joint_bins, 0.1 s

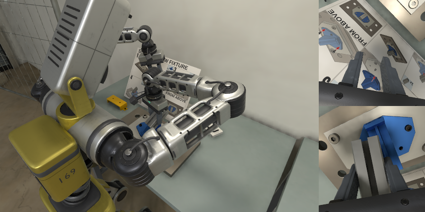R joints 106 20 -98 116 -80 82 -76, 333 -22 139, 3 -1 -100, 17 99 0, 40. L joints 110 36 -97 90 107 -80 -97, 503 117 223, 13 -21 -97, -47 84 -25, 30. Torso joints 380. Base. Camera -119 -455 713, 58 52 -63, 66 -75 -1

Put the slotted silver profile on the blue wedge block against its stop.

126 125 126 127 125 127 125 0 128 128 128 128 128 128 128 70 128 128 128 128
